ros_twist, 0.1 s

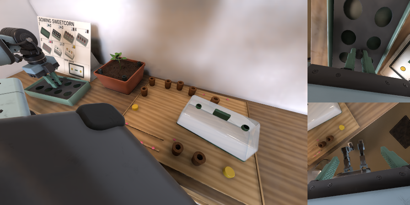R 339 -137 271, 0 0 -100, 0 -100 0, 110. L 155 725 55, 0 0 -100, 86 51 0, 17. Base. Head 46 48. Camera 194 57 409, 47 48 -74, 72 -70 0

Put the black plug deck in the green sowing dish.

right_twist: {linear: {x: 0.000, y: 0.000, z: 0.000}, angular: {x: 0.00, y: 0.00, z: 0.00}}
right_gripper: {position: 0.110}
left_twist: {linear: {x: 0.000, y: 0.000, z: 0.000}, angular: {x: 0.00, y: 0.00, z: 0.00}}
left_gripper: {position: 0.031}
cmd_vel: {linear: {x: 0.000, y: 0.000}, angular: {z: 0.00}}
head: {pan: 0.00, tilt: 0.00}
